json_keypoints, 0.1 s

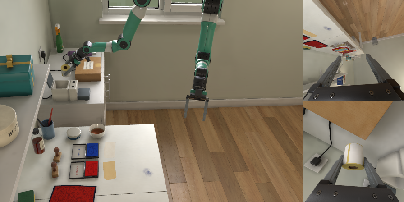R 83 -688 94, 8 -66 -74, 81 48 -34, 59. L 534 200 227, 84 0 -54, 0 100 0, 80. Base. Camera 1762 169 1169, -80 -12 -58, -19 98 6
{"right": {"points": [73.5, -608.0, 183.4, 51.3, -706.4, 107.3, 115.4, -668.8, 80.9]}, "left": {"points": [433.5, 199.6, 291.5, 534.4, 249.7, 226.7, 534.5, 149.7, 226.6]}, "base": [0.0, 0.0, 0.000]}

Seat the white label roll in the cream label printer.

{"right": {"points": [85.0, -593.5, 191.0, 71.2, -696.6, 120.9, 119.7, -654.3, 86.9]}, "left": {"points": [433.6, 199.6, 291.6, 534.5, 249.6, 226.7, 534.5, 149.6, 226.7]}, "base": [0.0, 0.1, 0.000]}
